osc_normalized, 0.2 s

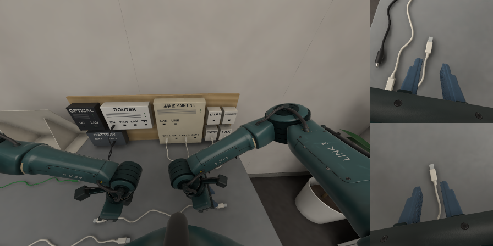R 304 -112 855, 3 -53 -85, -100 -5 -1, 31. L 288 242 858, -3 52 -85, 100 5 0, 31. Base. Camera 116 -4 1333, 80 -4 -60, -5 -100 0

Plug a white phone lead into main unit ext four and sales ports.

[-0.008, -0.036, -0.100, 0.000, 0.000, 0.000, 0.45, -0.022, 0.078, -0.086, 0.000, -0.001, 0.015, 0.45, 0.000, 0.000, 0.000]
